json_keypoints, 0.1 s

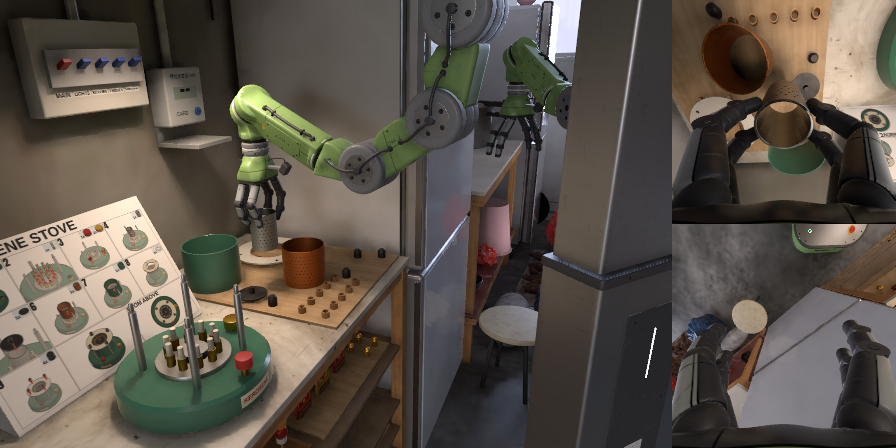R 466 -295 270, 0 0 -100, 0 100 0, 126, tips 18 -74 147, 18 74 147, -18 74 147, -18 -74 147. L 469 455 192, 0 0 -100, -57 82 -1, 47, tips 19 31 146, 18 -31 146, -18 -31 146, -18 30 146. Base. Camera -591 726 542, 87 -37 -33, -41 -91 -4
{"right": {"points": [466.1, -294.9, 390.3, 465.8, -367.9, 270.3, 465.8, -221.8, 270.3], "thumb": [18.4, -73.8, 146.7], "index": [18.4, 73.6, 146.7], "middle": [-18.4, 73.6, 146.7], "ring": [-18.4, -73.7, 146.7]}, "left": {"points": [468.5, 455.4, 312.4, 450.0, 482.3, 192.2, 487.8, 427.4, 192.6], "thumb": [18.7, 31.2, 146.2], "index": [18.4, -31.4, 146.3], "middle": [-18.4, -30.7, 146.0], "ring": [-18.4, 29.7, 146.0]}, "base": [0.0, 0.0, 0.000]}

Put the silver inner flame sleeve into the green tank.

{"right": {"points": [465.9, -294.8, 390.4, 465.6, -368.0, 270.5, 465.6, -221.9, 270.3]}, "left": {"points": [432.9, 481.3, 311.5, 418.2, 502.7, 191.5, 447.6, 460.1, 191.5], "thumb": [18.8, 17.8, 142.5], "index": [18.4, -12.8, 141.3], "middle": [-18.4, -13.3, 141.2], "ring": [-18.4, 12.2, 141.2]}, "base": [-0.1, 0.0, 0.000]}
